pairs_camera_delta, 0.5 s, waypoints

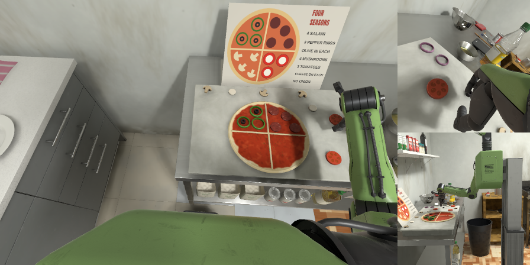R 509 -8 678, 0 47 88, 100 -7 4, 19, tips 17 24 106, 17 71 108, 7 44 74, -10 40 66. Camera 1583, 0 -47 -88

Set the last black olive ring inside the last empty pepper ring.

position x=+39 y=+18 z=+4 rotation rx=-0.1 ry=+5.3 rz=+10.1 thumb thumb_x=+0 thumb_y=+1 thumb_z=+0 index index_x=+0 index_y=+0 index_z=+0 middle middle_x=+0 middle_y=+0 middle_z=-1 ring ring_x=+0 ring_y=+0 ring_z=-1
